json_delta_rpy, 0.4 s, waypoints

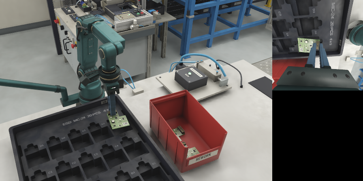R 235 -2 90, 0 0 -100, -99 16 1, 10. Camera 893 -258 712, -70 37 -61, 47 88 0

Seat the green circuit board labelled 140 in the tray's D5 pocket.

{"arm": {"position": {"x": 0.4, "y": -1.4, "z": -16.5}, "rotation": {"roll": -0.1, "pitch": -0.5, "yaw": 9.5}, "grip": 0.08}}
